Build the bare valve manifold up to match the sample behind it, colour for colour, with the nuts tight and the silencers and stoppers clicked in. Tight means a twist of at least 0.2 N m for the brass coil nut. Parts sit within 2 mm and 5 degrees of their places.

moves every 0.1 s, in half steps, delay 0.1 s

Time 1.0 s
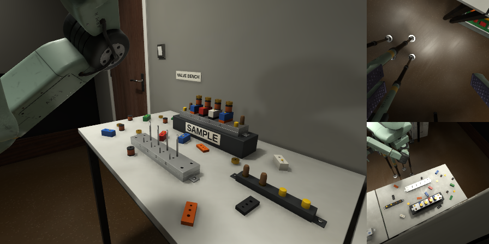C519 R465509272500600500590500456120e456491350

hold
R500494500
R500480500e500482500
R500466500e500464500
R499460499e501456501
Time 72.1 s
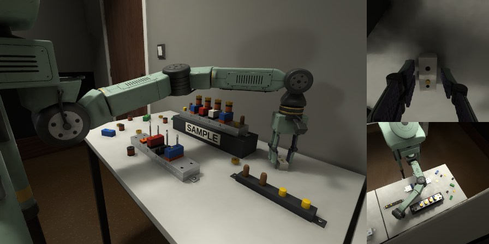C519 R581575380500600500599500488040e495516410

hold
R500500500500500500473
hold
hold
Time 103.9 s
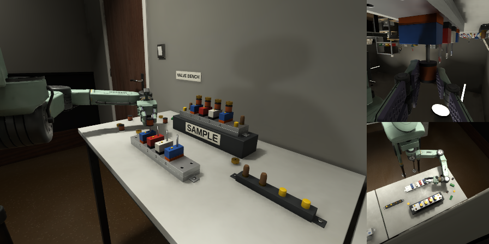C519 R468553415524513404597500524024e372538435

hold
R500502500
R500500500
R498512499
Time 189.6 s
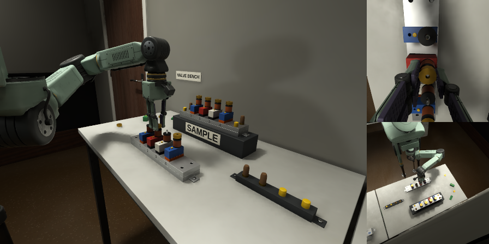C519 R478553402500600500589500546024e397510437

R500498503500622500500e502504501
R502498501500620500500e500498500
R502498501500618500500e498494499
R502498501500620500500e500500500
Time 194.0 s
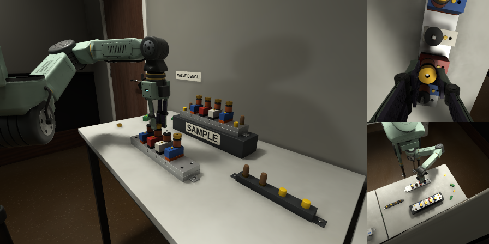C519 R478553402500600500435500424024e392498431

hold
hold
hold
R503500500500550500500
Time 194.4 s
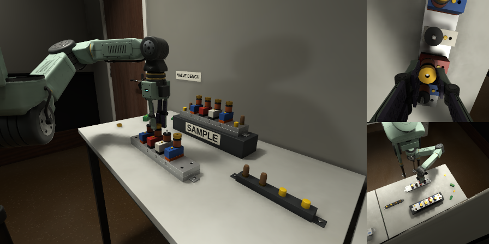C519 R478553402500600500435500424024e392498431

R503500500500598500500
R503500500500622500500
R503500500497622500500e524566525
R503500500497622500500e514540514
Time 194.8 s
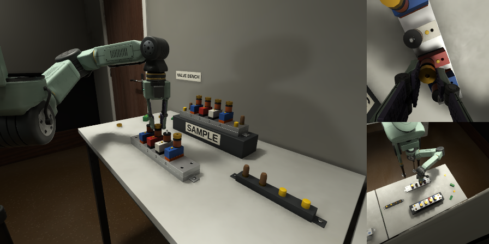C519 R478553402500600500400500490024e396508436

R503500500500624500500e509522508
R501500498500624500500e502502501
R501500498500622500500e498494499
R501500498500622500500e502502501
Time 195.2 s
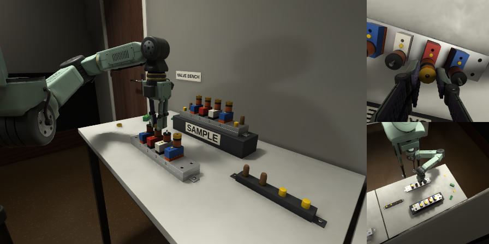C519 R478553402500600500430500571024e396510436

R501500498500622500500e500500500
R500500500500622500500e502506501
R500500500500620500500e500500500
R500500500500622500500e497492497
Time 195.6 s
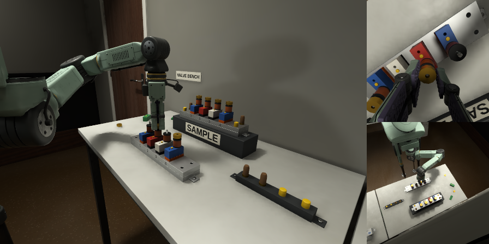C519 R478553402500600500511500599024e397511437

R500498500500622500500e500500500
R499498502500620500500e500500500
R499498502500622500500e502504501
R499498502500620500500e500502500
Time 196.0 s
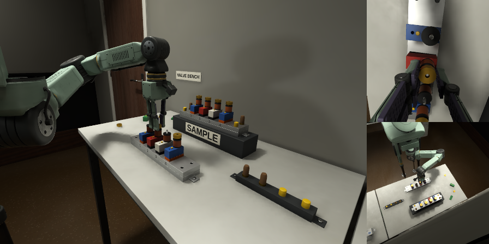C519 R478553402500600500584500554024e397511437

R499498502500620500500e498498499
R500498503500620500500e500498500
R500498503500620500500e498494499
R500498503500622500500e501496498
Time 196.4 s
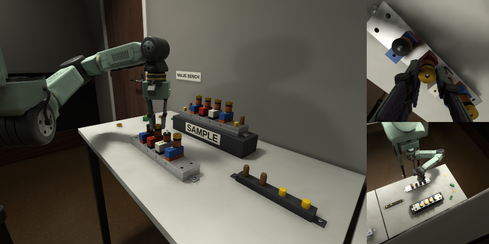C519 R478553401500600500596500471024e396510437

R502498504500622500500e503502500
R502498504501620498500e501498498
R502498504501620498500e503508503
R502498504501618498500e505512504
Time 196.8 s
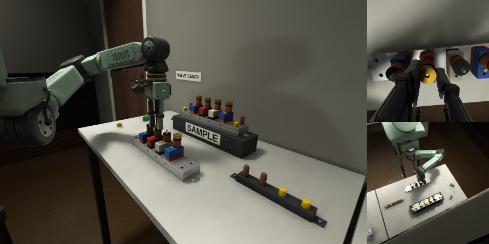C519 R478553402500600500537500407024e397511437

R502498504501612498514e503510503
R502498504501572498509
hold
hold
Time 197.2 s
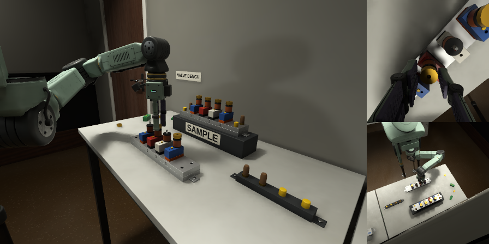C519 R478553402500600500484500401033e398513437

R500500500500492500500
R500500500500452500500
R500500500500406500500e482452485
R500498500500382500500
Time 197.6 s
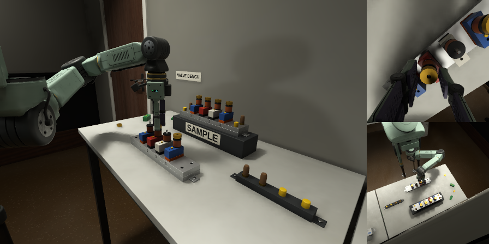C519 R478553402500600500518500402033e396508436

R500498500500378500500
R500500500498380499500e489474488
R500500500498380499500e497504500
R500500500500380500500e502510504
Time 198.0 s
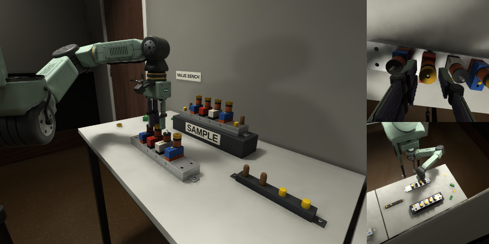C519 R478553402500600500588500452033e394502433

R500500500500380500500e500500500
R500500500500378500500e500500500
R499502502500382500500e498500499
R500500500500382500500e498498499
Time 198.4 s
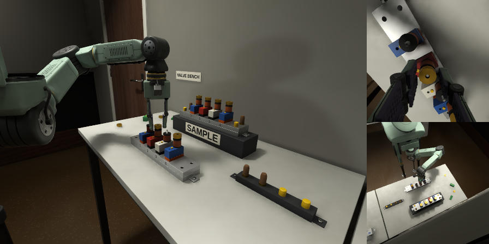C519 R478553402500600500593500537033e394502433

R500500500500380500500e503506503
R500500500500380500500e501496498
R500500500500380500500e500496497
R500500500500380500500e502504501
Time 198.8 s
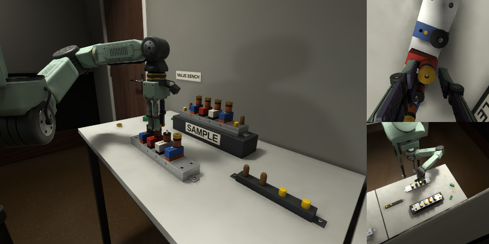C519 R478553402500600500530500595033e393501433

R500500500500380500500e503506503
R501500498500380500500e503500500
R501500498500380500500e501498498
R500500500500378500500e500494497
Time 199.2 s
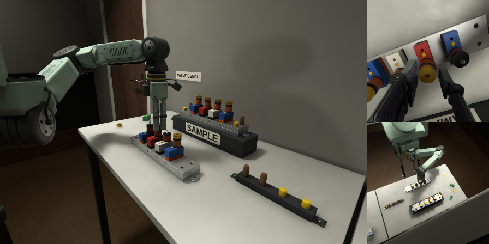C519 R478553402500600500447500585033e394502433

R500500500500378500500e500498500
R498500499500380500500e502508504
R498500499500382500500e498498499
R500500500500380500500e498496499
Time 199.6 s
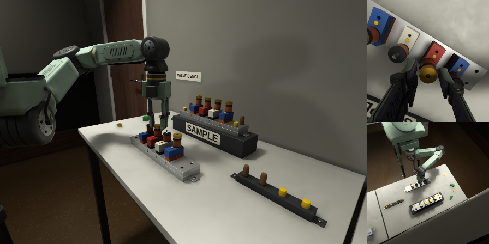C519 R478553402500600500401500513033e394502433

R500498500500378500500e498490496
R500500500499378502500e497494497
R499500502499386502480
R500500500500430500500e493478489
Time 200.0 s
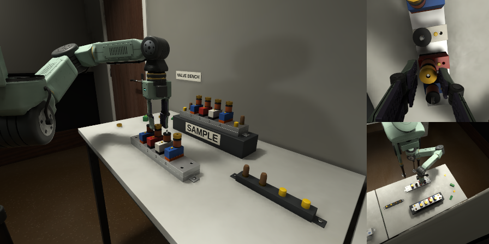C519 R478553402500600499426500432032e393499432

hold
R502500501500496500500
hold
R502500501
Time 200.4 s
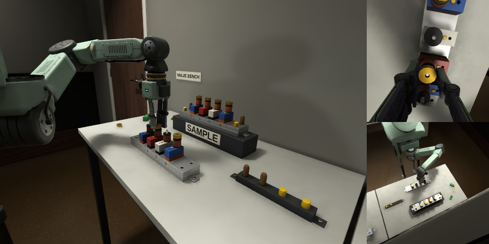C519 R478553402500600499435499424025e393498431

hold
hold
R502500501501550498500
R502500501501598498500
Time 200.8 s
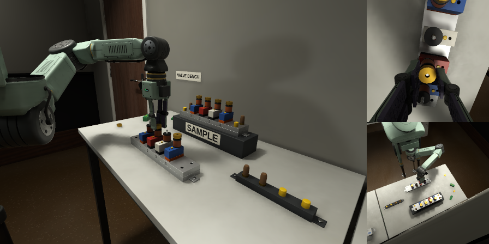C519 R478553402500600500426500433024e393499432

R502500501498620499500e520564527
R504500501498622499500
R503500500498624499500e514538514
R503500500498622499500e507512504
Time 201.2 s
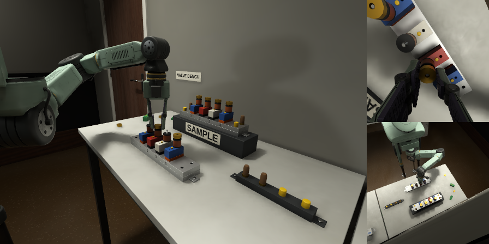C519 R478553402499600499401500513024e396510436

R503500500500624500500e500498500
R503500500498622499500e498498499
R503498500498622499500e503508503
R501498498498620499500e500500500
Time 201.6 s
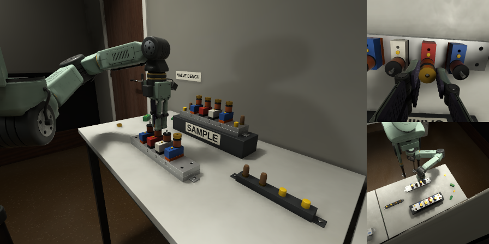C519 R478553402499600500448500585024e397510437

R501498498498620499500e500506503
R500498500498622499500e499504502
R500498500498620499500e494494498
R500498500498620499500e497502500
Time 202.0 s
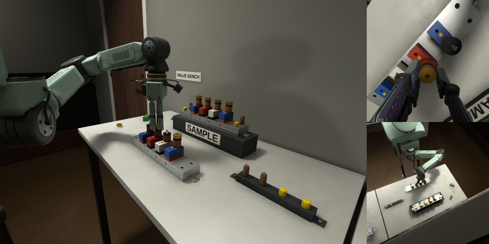C519 R478553402499600500532500595024e397510437

R500498500500622500500e500500500
R500498500500622500500e502504501
R500498500500620500500e500500500
R499498502500620500500e497492497
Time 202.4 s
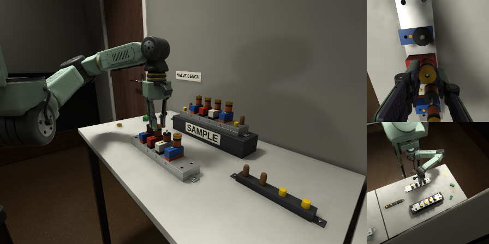C519 R478553402500600500594500534024e397511437

R500498503500620500500e500500500
R500498503500622500500e500500500
R500498503500620500500e500500500
R500498503501620498500e502504501
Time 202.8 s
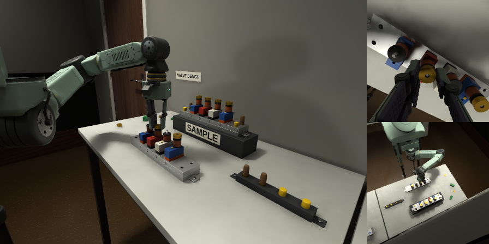C519 R478553402500600500586500450024e397511437

R500498503501620498500e501498498
R502500504501622498500e504506501
R502500504501622498500e505514504
R505500504501614498500e505510504
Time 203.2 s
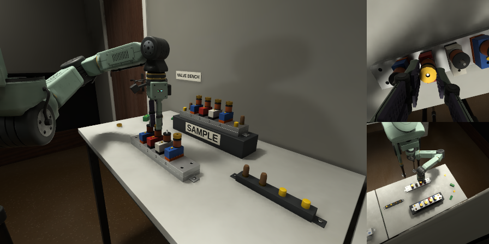C519 R477553402500600500519500402024e397512437

R503500503501578498500
R500500503502530501500
hold
hold
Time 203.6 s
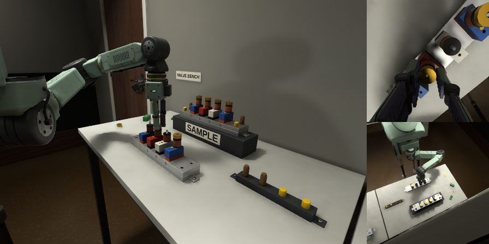C519 R478553402500600500485500401024e398513438

R501500506501500498515
R501500506501500498509
hold
R500500500
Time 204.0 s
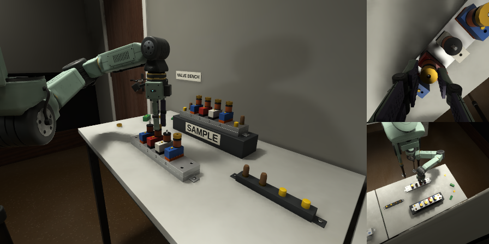C519 R478553403501600500485500401033e397513438

R498500499500494500500
R500500497500468500500
R500500500500440500500e489466488
R500500500500426500500
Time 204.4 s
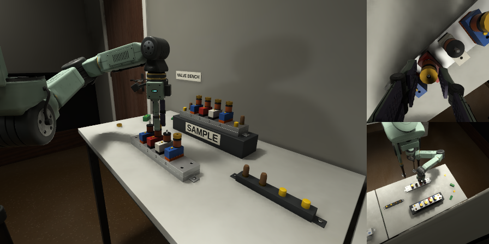C519 R478553402500600500507500400033e396510437

R500498500500428500480
R500498500500454500500
R500500500500482500500
hold
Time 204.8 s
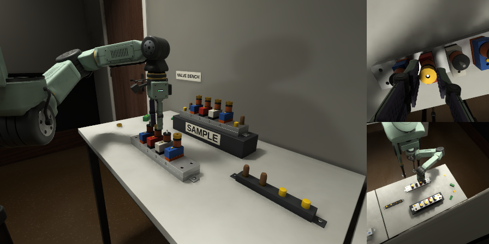C519 R478553402500600500540500409026e395505435

hold
hold
hold
hold
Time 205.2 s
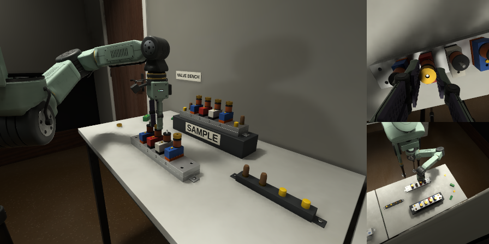C519 R478553402500600500541500409025e395505435

R500500503500502500515
R500500503500502500508
hold
hold
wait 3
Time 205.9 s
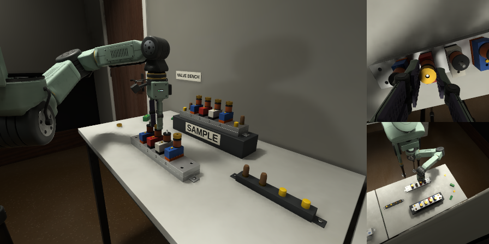C519 R478553402500600500540500409029e395505435

hold
R501500498500498500500
R501502498500492500500
R500502500500490500480
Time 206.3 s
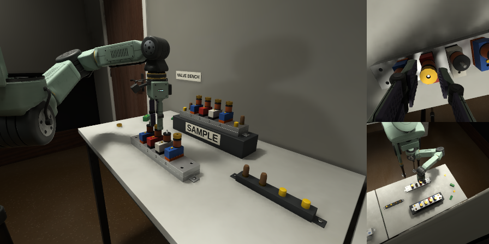C519 R478553402500600500541500409033e395505435

hold
hold
hold
hold
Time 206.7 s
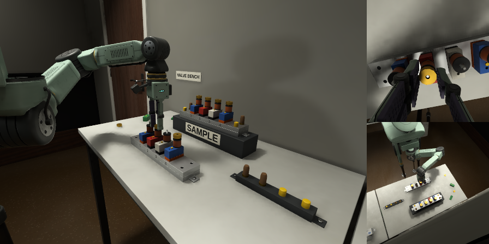C519 R478553402500600500545500411026e395505435

hold
hold
hold
hold
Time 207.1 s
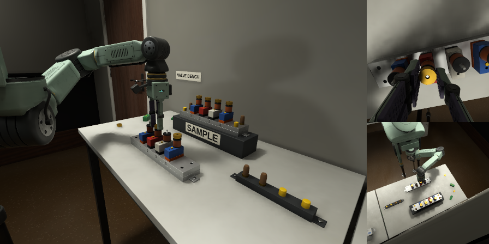C519 R478553402500600500545500411025e395505435

hold
R499498502500500500514
R499498502500500500508
hold
hold
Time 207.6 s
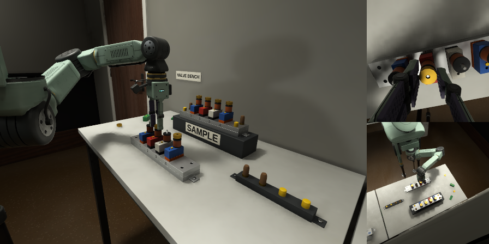C519 R478553402500600500545500411033e394505435

hold
R500500500500498500500
R500500500500498500480
hold
hold
